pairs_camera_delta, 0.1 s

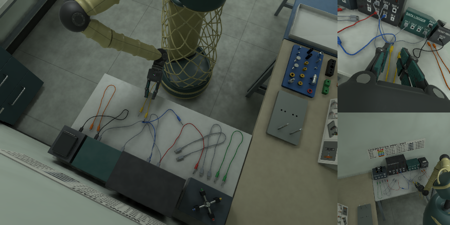R -107 -98 1195, -26 96 6, -96 -26 6, 29. Base. Camera 1175, 2 -32 -95

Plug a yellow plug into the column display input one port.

position x=-3 y=+28 z=-10 rotation rx=-1.1 ry=+0.7 rz=+2.4 | base forward=+0 left=+0 turn_left=+0.0
